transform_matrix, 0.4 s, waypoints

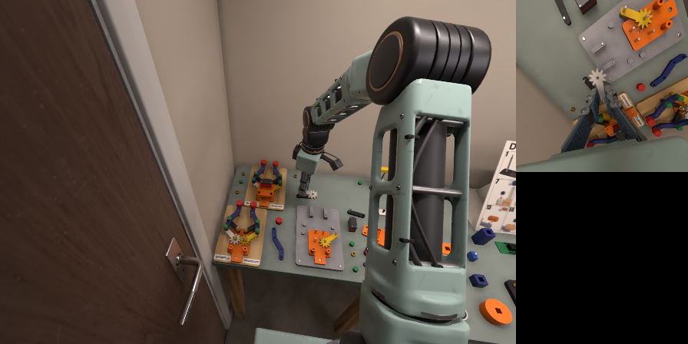R 551 68 891, 1 0 -100, -95 31 -1, 13. Base. Camera -1 146 1537, 68 10 -73, 14 -99 0
matrix: -0.309 -0.951 0.009 0.551 -0.951 0.309 -0.002 0.068 -0.001 -0.010 -1.000 0.891; gripper: 0.013
base: 0.000 0.000 0.000

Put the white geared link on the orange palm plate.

matrix: -0.599 -0.800 -0.003 0.434 -0.800 0.599 -0.005 0.053 0.006 -0.001 -1.000 0.890; gripper: 0.008
